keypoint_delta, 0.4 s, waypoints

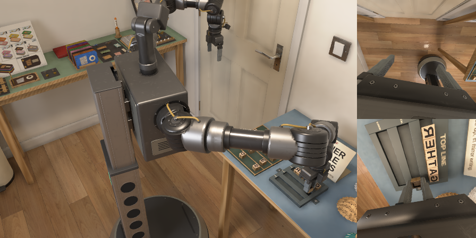R 471 1028 817, 0 100 -1, 85 0 53, 23. L 159 845 1587, 0 100 0, 36 0 -93, 110. Base. Camera 1070, -3 63 78, 100 4 0

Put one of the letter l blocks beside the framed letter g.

R501515499519500513480500489 L500500500 B500500500
